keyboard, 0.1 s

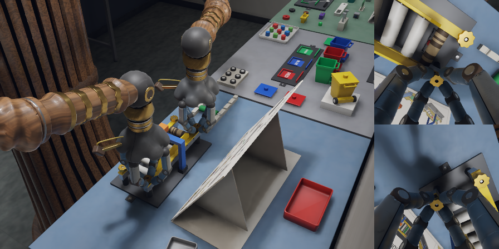R -125 745 689, 0 100 -1, 33 1 94, 19, tips 0 -19 178, 20 1 178, -1 20 178, -19 0 178. L 11 745 905, -1 100 0, -69 -1 72, 19, tips 0 19 179, 19 -1 179, 0 -19 179, -20 0 178. Base. Camera 827, -2 63 77, 100 3 0

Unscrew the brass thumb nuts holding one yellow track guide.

R> q12 x15 L> q12 x15
